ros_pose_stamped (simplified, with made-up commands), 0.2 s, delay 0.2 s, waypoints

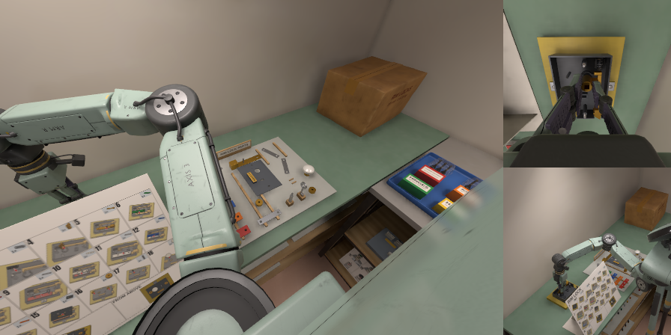R 723 250 90, 0 0 -100, 100 0 0, 18. Base. Head -30 48. Camera 224 -39 546, 58 -34 -74, -50 -87 0
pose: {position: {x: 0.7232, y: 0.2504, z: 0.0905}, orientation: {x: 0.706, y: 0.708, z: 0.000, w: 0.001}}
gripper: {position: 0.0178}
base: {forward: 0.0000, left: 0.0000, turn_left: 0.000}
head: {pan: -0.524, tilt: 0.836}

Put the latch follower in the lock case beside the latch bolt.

pose: {position: {x: 0.7225, y: 0.2508, z: 0.0879}, orientation: {x: 0.703, y: 0.712, z: 0.000, w: 0.001}}
gripper: {position: 0.0119}
